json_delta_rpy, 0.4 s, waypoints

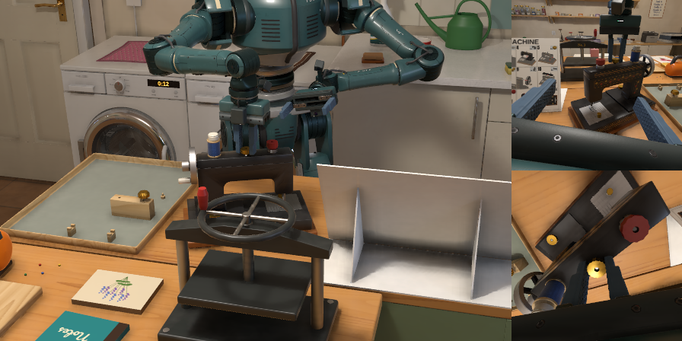R 564 -282 219, 0 0 -100, 65 76 0, 24. L 414 -74 229, 76 -64 -6, -64 -74 -21, 110. Base. Camera 2088 -742 888, -87 27 -42, 31 95 -3

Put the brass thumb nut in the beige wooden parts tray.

{"right": {"position": {"x": 0.9, "y": -0.3, "z": 2.0}, "rotation": {"roll": 0.1, "pitch": 0.0, "yaw": 47.9}, "grip": 0.00}, "left": {"position": {"x": -0.2, "y": 0.1, "z": 0.1}, "rotation": {"roll": -0.1, "pitch": 0.1, "yaw": 0.0}}}
